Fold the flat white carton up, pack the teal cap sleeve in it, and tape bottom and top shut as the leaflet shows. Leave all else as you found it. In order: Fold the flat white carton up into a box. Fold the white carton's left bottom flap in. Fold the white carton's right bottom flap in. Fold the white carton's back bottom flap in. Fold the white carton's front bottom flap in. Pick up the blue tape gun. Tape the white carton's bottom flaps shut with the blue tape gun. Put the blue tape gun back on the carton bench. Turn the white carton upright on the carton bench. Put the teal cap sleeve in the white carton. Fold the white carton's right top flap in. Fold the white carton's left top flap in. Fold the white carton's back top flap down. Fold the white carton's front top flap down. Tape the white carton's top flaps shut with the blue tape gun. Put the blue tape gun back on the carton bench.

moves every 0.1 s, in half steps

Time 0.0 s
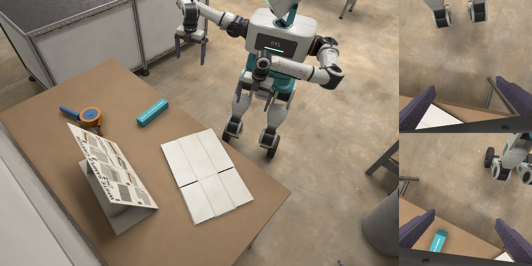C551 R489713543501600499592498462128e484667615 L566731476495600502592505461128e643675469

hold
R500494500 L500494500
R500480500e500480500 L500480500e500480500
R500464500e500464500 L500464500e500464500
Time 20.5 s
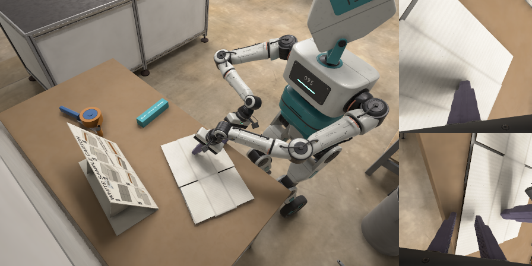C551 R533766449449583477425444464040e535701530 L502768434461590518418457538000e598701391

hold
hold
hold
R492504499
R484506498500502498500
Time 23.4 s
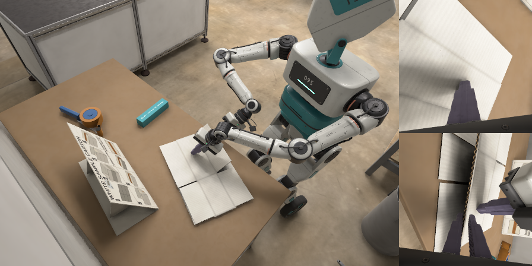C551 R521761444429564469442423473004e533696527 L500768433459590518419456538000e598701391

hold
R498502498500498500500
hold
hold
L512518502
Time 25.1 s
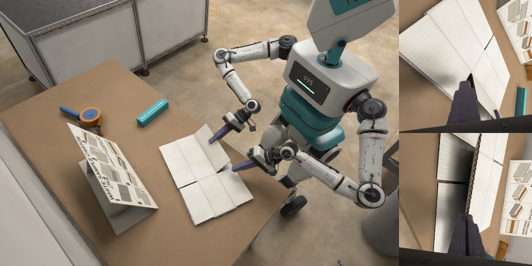C551 R520760444428562468444422474002e533696527 L547758405431572509428431510000e654710350

L534530549502480512500
L483534556501486506500
L452534548500492500500e436544544
L443528533500496498500
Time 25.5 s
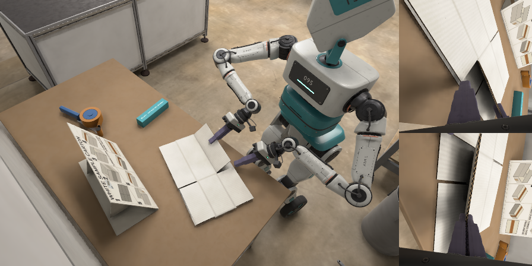C551 R520760444428562468444422474002e533696527 L546765416427568501432427501000e650722358

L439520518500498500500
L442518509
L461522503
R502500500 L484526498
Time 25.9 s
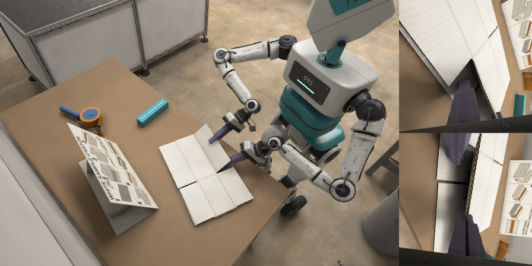C551 R520761444428562469444421474003e533696527 L535769419427568501432427500000e640725363

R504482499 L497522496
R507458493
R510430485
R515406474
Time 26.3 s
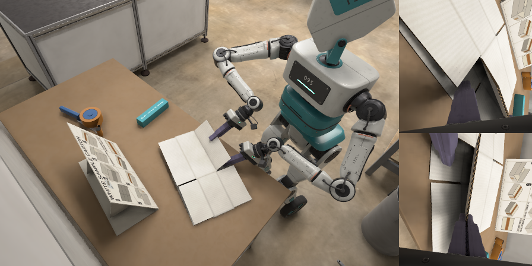C551 R520752443427562471444422473003e532692525 L534770419426567501433426500000e641725364

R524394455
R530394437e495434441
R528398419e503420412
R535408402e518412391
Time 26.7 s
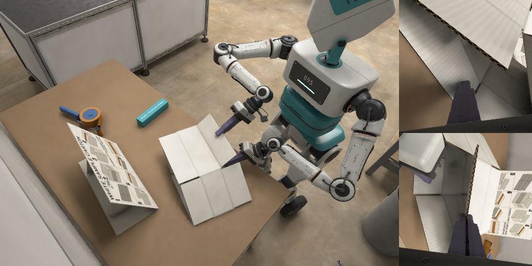C551 R526730431429564469443423472003e532679511 L534770419425567501433425500000e641725364

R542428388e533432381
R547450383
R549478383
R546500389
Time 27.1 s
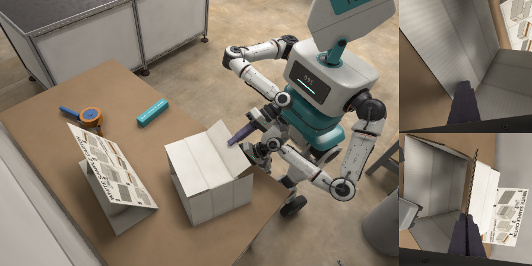C551 R537716406427562469444421473003e541668485 L534770418425566500434425501000e641725364

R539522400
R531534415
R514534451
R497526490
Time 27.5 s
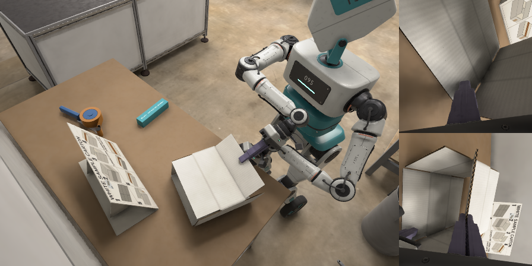C551 R546717389426560469446420474003e553669470 L534770418425566501434425500000e641725364

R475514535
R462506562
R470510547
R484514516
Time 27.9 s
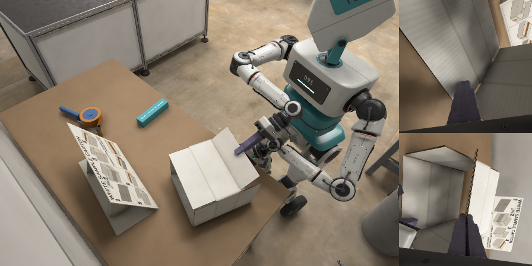C551 R541716398427561469445420474003e547668477 L533770418425566500434425501000e641725364

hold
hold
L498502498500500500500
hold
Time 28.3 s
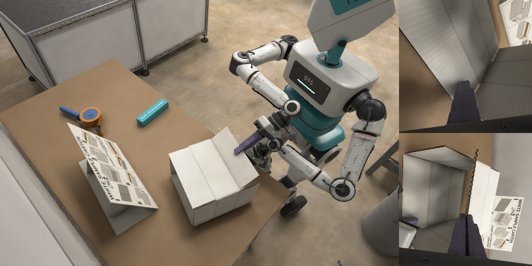C551 R541716398427561469445421474003e547668478 L533769418425566500434425501000e641725364

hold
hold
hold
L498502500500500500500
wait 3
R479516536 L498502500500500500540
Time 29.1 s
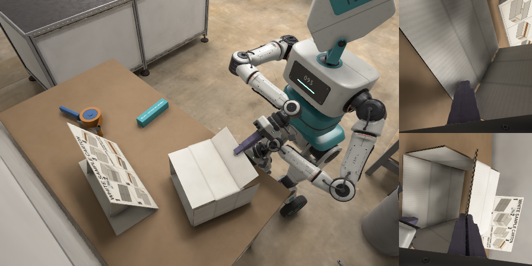C551 R541716398427561469445421474003e546668478 L533769418425566500434425501000e641725364

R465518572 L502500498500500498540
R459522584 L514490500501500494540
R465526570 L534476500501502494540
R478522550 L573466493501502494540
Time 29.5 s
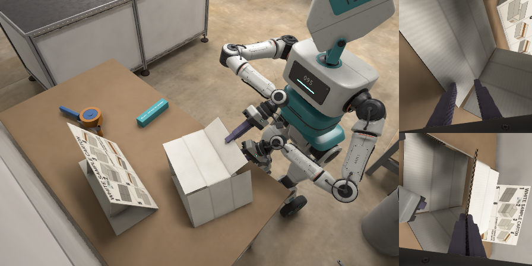C551 R533719415428562469444422473003e538668493 L538764418426567501433426501049e642723362

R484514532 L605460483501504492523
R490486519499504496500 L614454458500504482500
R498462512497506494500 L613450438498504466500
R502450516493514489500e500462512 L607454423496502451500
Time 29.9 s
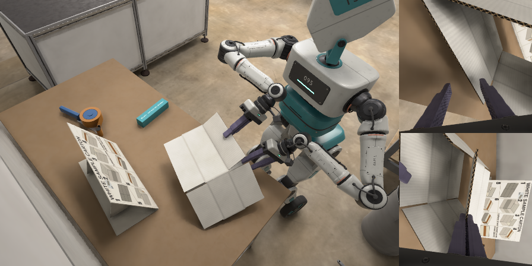C551 R532714419430565470440424476002e536667498 L564754407440580502420440503060e656711350

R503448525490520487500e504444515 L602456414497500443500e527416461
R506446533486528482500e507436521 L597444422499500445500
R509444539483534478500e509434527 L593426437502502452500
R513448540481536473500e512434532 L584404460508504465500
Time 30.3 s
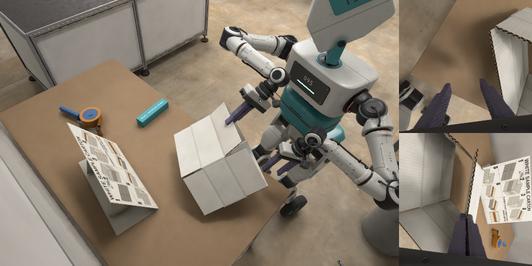C551 R534704425433571477428431496002e537654503 L583743393470595503405470503060e661694343

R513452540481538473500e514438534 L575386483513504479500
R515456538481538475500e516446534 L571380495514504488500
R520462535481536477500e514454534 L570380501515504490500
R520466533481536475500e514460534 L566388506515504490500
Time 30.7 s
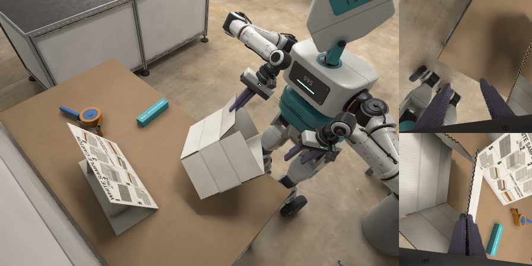C551 R539694433443581484419448527002e540642510 L600717392481597514402480503060e669683341

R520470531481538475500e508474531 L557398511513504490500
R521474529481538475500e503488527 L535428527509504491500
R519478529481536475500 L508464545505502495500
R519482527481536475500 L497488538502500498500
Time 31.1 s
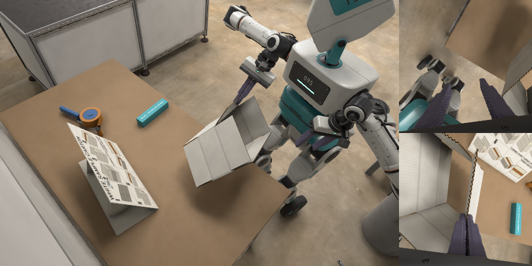C551 R544687439458590486424474559002e541638517 L607701399486597521401485505060e664677341

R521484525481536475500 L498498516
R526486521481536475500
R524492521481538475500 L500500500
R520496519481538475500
